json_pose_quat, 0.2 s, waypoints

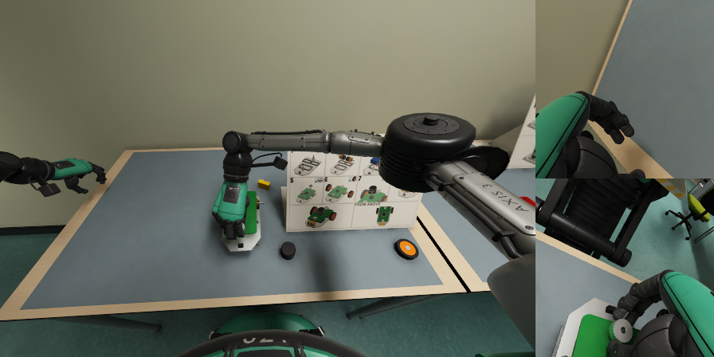R 355 63 899, 0 0 -100, -97 23 0, 21, tips 15 30 124, 24 65 125, 6 67 126, -10 41 66, -21 39 60. L 540 593 869, 13 26 -96, -90 44 0, 37, tips 15 -21 124, 23 -72 125, 7 -72 125, -10 -40 66, -22 -39 59. Base. Head -2 42. Camera 118 -1 1341, 68 -2 -73, -3 -100 0
{"right": {"position": [0.355, 0.063, 0.899], "rotation": [0.000, -0.621, 0.784, 0.002], "gripper": 0.021, "thumb": [0.015, 0.030, 0.124], "index": [0.024, 0.065, 0.125], "middle": [0.006, 0.067, 0.126], "ring": [-0.010, 0.041, 0.066], "little": [-0.021, 0.039, 0.060]}, "left": {"position": [0.540, 0.593, 0.869], "rotation": [0.127, -0.524, 0.839, 0.077], "gripper": 0.037, "thumb": [0.015, -0.021, 0.124], "index": [0.023, -0.072, 0.125], "middle": [0.007, -0.072, 0.125], "ring": [-0.010, -0.040, 0.066], "little": [-0.022, -0.039, 0.059]}, "base": [0.000, 0.000, 0.000], "head": [-0.030, 0.742]}

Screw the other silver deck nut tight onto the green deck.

{"right": {"position": [0.354, 0.062, 0.899], "rotation": [0.001, -0.404, 0.915, 0.002], "gripper": 0.004, "thumb": [0.016, 0.040, 0.121], "index": [0.023, 0.060, 0.124], "middle": [0.006, 0.060, 0.123], "ring": [-0.010, 0.041, 0.063], "little": [-0.020, 0.039, 0.057]}, "left": {"position": [0.540, 0.593, 0.870], "thumb": [0.015, -0.020, 0.124], "index": [0.023, -0.073, 0.126], "middle": [0.006, -0.073, 0.125], "little": [-0.022, -0.039, 0.060]}}
